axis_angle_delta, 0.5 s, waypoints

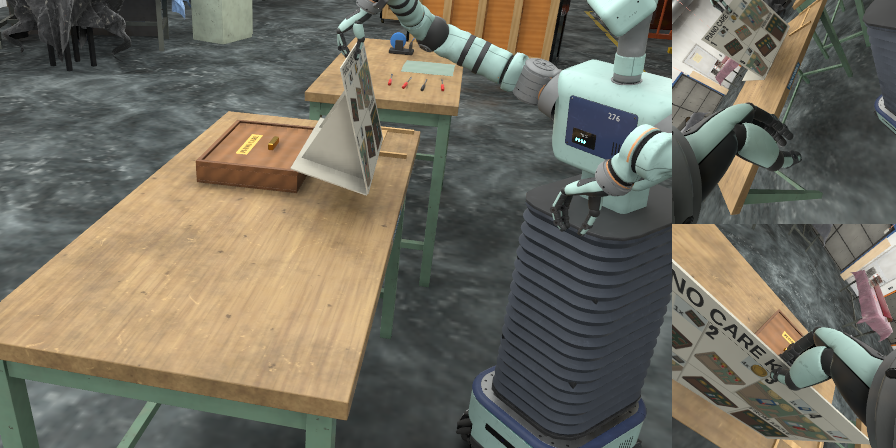R 525 -438 368, -13 14 -98, 70 -69 -19, 0, tips 13 33 104, 18 42 105, 6 44 104. L 505 252 202, 0 0 -100, -19 98 0, 19, tips 13 -24 105, 18 -55 106, 4 -55 106. Base. Camera 1474 887 725, -51 -73 -45, -83 55 4

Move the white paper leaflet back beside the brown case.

right position: 0.3 0.1 0.0; rotation: -0.22 0.97 -0.07 0.1; gripper: 0.0; thumb: 0.4 2.5 -1.3; index: -0.2 -1.9 -1.0; middle: -0.2 -0.8 -0.4
left position: 0.3 0.1 -0.2; rotation: -0.58 0.82 -0.02 0.2; gripper: 1.8; thumb: 0.0 0.0 0.0; index: 0.0 0.0 0.0; middle: 0.0 -0.1 0.0
base: -1.2 -0.4 0.0
